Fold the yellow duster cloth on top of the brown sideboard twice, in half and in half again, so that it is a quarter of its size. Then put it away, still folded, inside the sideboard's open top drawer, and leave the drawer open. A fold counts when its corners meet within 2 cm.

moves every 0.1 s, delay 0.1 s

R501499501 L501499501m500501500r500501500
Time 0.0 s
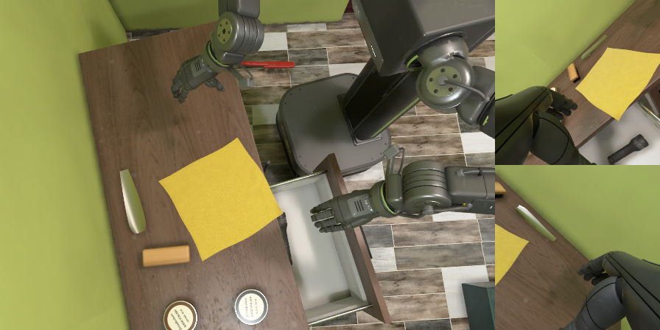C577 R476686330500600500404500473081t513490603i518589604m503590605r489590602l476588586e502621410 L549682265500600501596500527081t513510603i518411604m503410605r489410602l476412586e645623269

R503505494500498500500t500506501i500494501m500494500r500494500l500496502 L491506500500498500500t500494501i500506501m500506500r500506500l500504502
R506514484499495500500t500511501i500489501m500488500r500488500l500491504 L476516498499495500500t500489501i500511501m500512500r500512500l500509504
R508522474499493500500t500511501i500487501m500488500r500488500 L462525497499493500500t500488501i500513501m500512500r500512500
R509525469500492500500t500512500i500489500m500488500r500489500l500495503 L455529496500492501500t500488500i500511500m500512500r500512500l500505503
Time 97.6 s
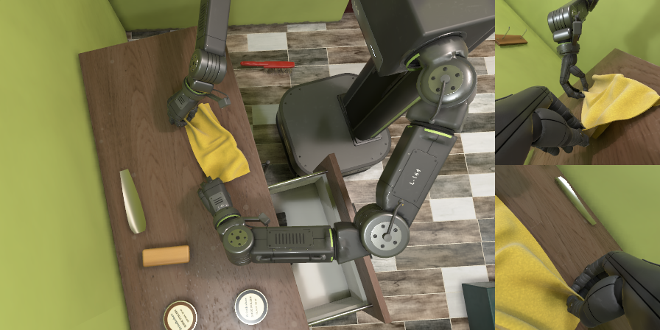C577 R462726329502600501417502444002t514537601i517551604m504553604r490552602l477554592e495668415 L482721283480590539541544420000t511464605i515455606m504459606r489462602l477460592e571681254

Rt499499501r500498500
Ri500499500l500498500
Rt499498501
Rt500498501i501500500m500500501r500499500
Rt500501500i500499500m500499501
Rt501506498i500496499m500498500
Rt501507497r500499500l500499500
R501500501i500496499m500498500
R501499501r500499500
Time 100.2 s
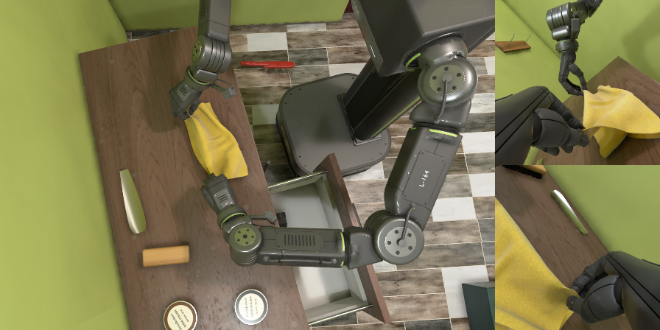C577 R465715330502600502417502444000t514538602i517550605m503549605r490546602l477547591e494662417 L485712283480590539541544420000t511464605i515456606m503459606r489462602l477460592e575676251

Rt500508497
hold
hold
Rm500497499
hold
hold
Ri500492498
hold
Rr500499500
Rt500509496i499492497m501496498l500499500
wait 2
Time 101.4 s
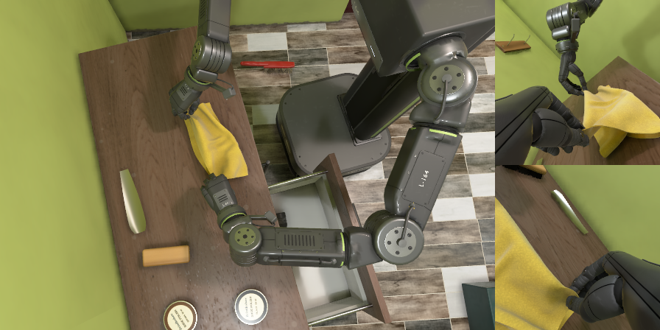C577 R465715330502600502417502444000t514538603i518550605m503548605r490544602l477546592e494662417 L485712283480590539541544420000t511464605i515456606m503460606r489462602l477460592e575676251

hold
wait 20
R505489502499502500500 L506487502499501499500
R509479503499504501500 L510474503498503499500
R511470503499505501500 L512465503498503499500
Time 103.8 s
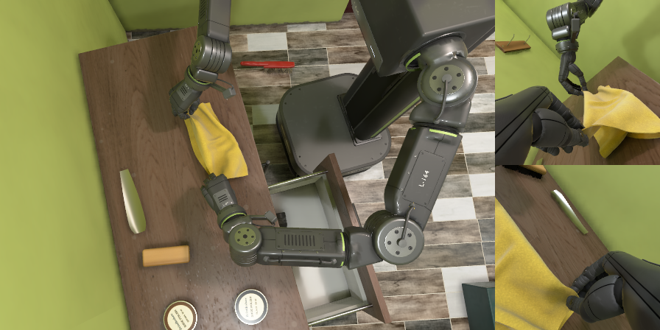C577 R465714330502600501417502445000t514538602i517550605m504548605r490544602l477545591e494662418 L486711283480590539541543420000t511464605i515456606m503459606r489462602l477460592e575676251

R510467502499504502500e499478501 L511462502498503499500
R506464501499503502500e500467499 L507460501498502499500e499490498
R503462499499502502500e501460498 L503457499498502499500e495483498
R500459498498501502500e503463498 L499455498497501498500e493479499
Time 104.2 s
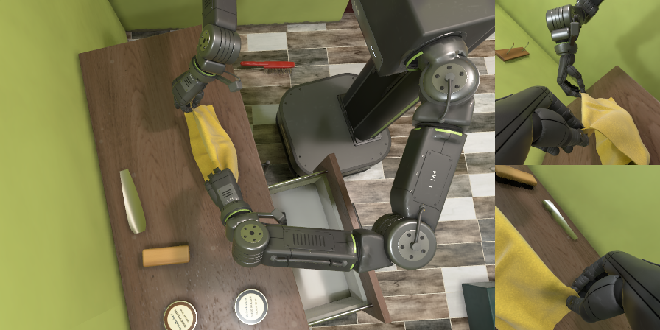C577 R469702330499600500414499450000t514538602i517550605m504548605r490544602l477545591e493651418 L489696284482591536539540417000t511464605i515456606m503459606r489462602l477460592e577669249

R498456497498500503500e503471497 L497452497
R496457497498500503500e505469497 L495453496497500499500
R494459496498500503500e506469495 L494456496498500499500
R491463495498500503500 L492460495498500499500
